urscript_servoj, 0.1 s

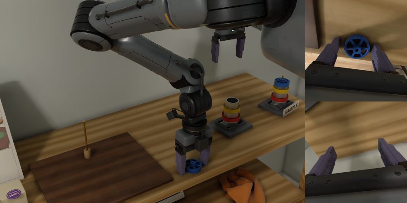R joints 36 -5 -2 68 -11 -105 16, 618 -170 990, 0 0 -100, 0 100 0, 94. L joints 71 31 -124 111 -53 -30 -8, 285 156 834, 0 0 -100, 12 -99 0, 72. Torso joints 706. Base. Camera -509 631 1549, 80 -35 -48, -41 -91 -1
servoj([0.6355, -0.0935, -0.0424, 1.1927, -0.1916, -1.8371, 0.2748]) # right
rq_move(0) # right
servoj([1.2445, 0.5429, -2.1714, 1.9451, -0.9186, -0.5256, -0.1391]) # left
rq_move(60) # left
set_torso([0.706])
set_base([0.000, 0.000, 0.0000])

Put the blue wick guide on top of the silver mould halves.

servoj([1.2440, 0.5432, -2.1713, 1.9450, -0.9178, -0.5264, -0.1400]) # left
rq_move(136) # left
set_base([0.000, 0.000, 0.0003])
